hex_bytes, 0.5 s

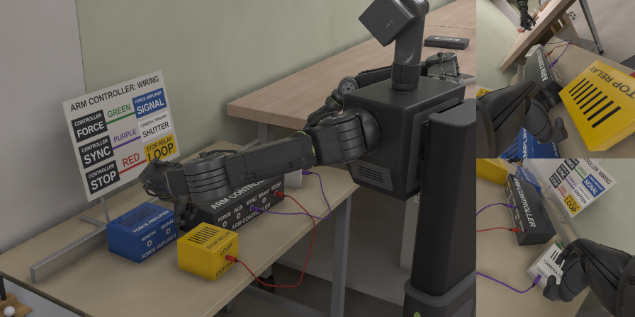R 255 734 1902, -1 100 0, -100 -1 3, 14, tips 14 21 90, 14 58 91, 6 36 62, -8 34 56, -18 33 50. L -149 805 1459, 0 100 0, -54 0 -84, 14, tips 14 -21 91, 14 -58 92, 5 -37 62, -8 -34 55, -18 -33 50. Base. Camera 1736, 0 39 92, 100 1 0

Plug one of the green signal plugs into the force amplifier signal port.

800800800800800800D3480080080080080080080080080080080080080080080082881B991800800800D33800800800800800800800800800800800800800800800800800800
